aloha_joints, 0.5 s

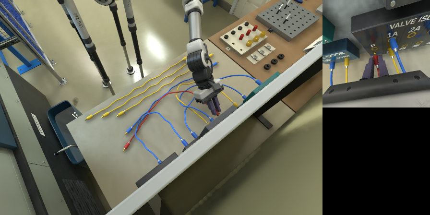R joints -52 98 102 89 117 46 -54, 954 93 117, 70 3 -71, 3 -100 0, 14. Torso joints 676. Base. Camera 1066 -259 769, -35 24 -90, 58 82 -1
[-0.910, 1.714, 1.773, 1.547, 2.046, 0.808, -0.947, 0.12, 0.676, 0.000, 0.000, 0.000]

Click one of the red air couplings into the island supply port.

[-0.897, 1.712, 1.772, 1.523, 2.035, 0.806, -0.932, 0.00, 0.676, 0.000, 0.000, 0.000]
